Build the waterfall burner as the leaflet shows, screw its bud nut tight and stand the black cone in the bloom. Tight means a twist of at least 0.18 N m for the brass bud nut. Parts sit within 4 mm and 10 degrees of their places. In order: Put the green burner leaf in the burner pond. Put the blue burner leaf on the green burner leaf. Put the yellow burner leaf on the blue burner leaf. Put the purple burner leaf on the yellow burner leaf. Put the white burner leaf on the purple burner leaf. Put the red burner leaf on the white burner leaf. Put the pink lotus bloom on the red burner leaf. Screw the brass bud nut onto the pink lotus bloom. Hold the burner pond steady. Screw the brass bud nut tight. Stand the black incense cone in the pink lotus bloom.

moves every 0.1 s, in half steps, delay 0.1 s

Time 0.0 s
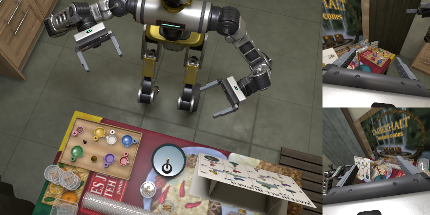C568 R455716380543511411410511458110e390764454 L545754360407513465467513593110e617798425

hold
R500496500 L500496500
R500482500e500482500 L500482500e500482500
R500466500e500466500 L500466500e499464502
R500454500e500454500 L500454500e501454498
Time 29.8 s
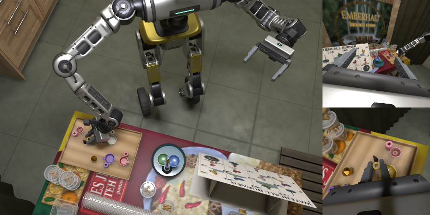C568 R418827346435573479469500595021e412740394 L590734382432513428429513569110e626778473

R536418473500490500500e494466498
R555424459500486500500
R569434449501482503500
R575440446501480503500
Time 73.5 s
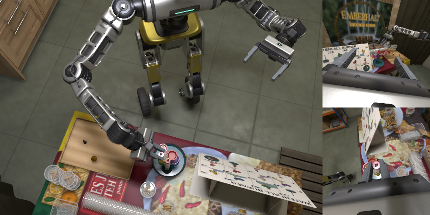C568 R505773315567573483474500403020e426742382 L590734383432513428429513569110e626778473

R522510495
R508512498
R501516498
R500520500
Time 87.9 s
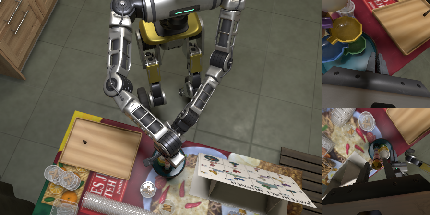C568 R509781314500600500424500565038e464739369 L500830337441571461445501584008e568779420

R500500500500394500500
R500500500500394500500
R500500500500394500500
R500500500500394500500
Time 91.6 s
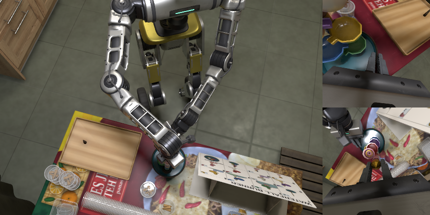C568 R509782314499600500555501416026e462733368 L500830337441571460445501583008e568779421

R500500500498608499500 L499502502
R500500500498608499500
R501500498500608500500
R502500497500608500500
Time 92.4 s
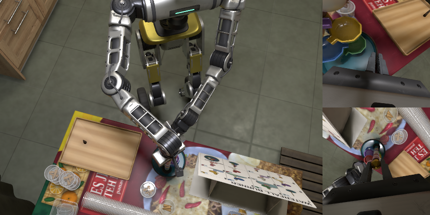C568 R509782314500600501413500450026e463736368 L500829337441571460445501583008e568779420

R502500497500608500500
R502500497500608500500
R501500498500606500500e506514502
R501500498499606502500
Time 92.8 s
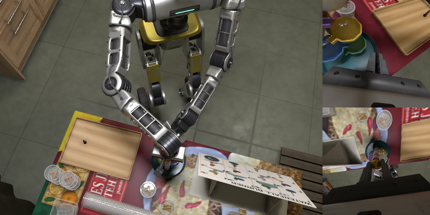C568 R509782314500600501405500530026e463737369 L500829337441571460445501583008e568779420

R501500498499608502500
R501500498500608500500
R501500498500608500500
R498500499498608499500
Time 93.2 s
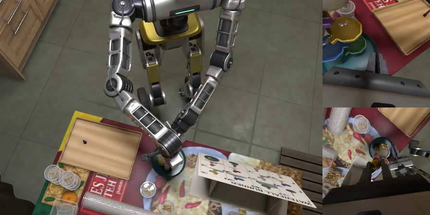C568 R509782314500600500456500590026e464739369 L500830337441570460445501583008e568780421

R498500499498606499500
R498500499500606500500
R498500499500584500500
R498500499500540500500
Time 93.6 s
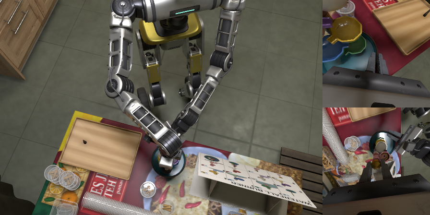C568 R509782314500600500535500594026e465741369 L500830337441570460445501584008e568780421

R498500499500510500500
hold
hold
R500500500500500500512
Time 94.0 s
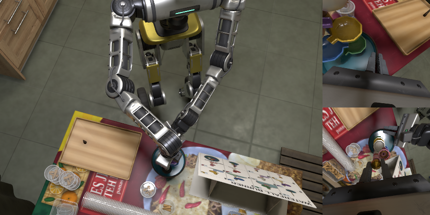C568 R509782314500600500552500586026e465742369 L500830337441570460445501584008e568780421

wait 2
R500500500
hold
R502500504
R502500504500476500500
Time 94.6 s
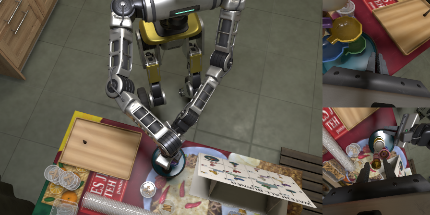C568 R509782314500600500552500586038e465742369 L500830337441570460445501584008e568780421

R501500503500432500500
R500500500500404500500
R500500500500396500500
R500500500500394500500
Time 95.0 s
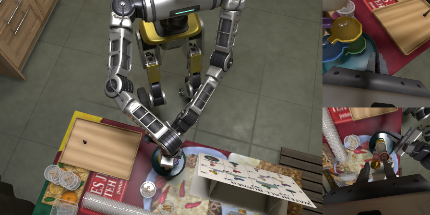C568 R509782314500600500511500599038e464741369 L500830337441570460445501584008e568780421

R500500500500394500500
R500500500500394500500
R500500500500394500500
R500500500500394500500
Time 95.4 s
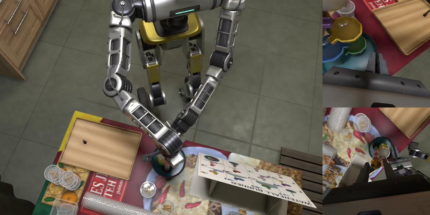C568 R509782314500600500435500576038e463738369 L500830337441570460445501584008e568780421

R498500499500394500500
R500500500500394500500
R501500498500394500500e502498501
R501500498500394500500
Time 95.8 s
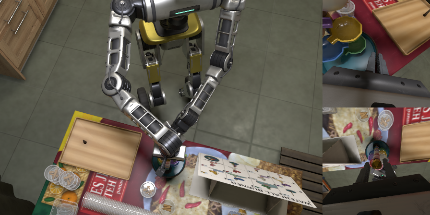C568 R509782314500600500400500506038e463737368 L500830337441570460445501584008e568780421

R500500500500394500500
R500498500500394500500
R500500500500394500500
R500502500501394498500
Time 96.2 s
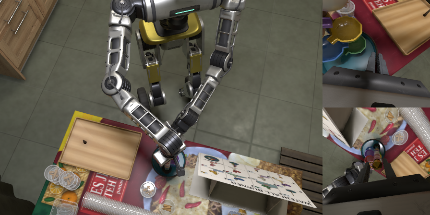C568 R509782314500600500427500432038e463735368 L500830337441570460445501584008e568779421

R500500500501394498500
R498498499500394500500
R500500500500394500500
R500500500500394500500
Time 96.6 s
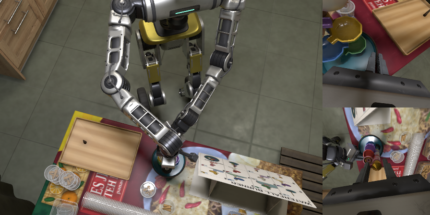C568 R509782314500600500499500400038e462734368 L500830337441570460445501584008e568779421

R499500502500394500500
R500500500500394500500
R498500499500396500500
R500500500500396500500
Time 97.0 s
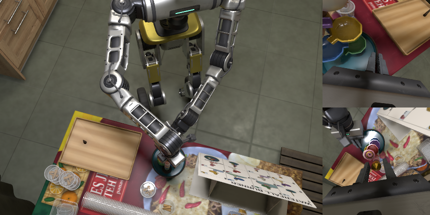C568 R509782314499600500571500430038e462733368 L500830337441570460445501584008e568779421

R500500500500394500500
R500500500500394500500
R498500499500394500500
R500500500500418500500
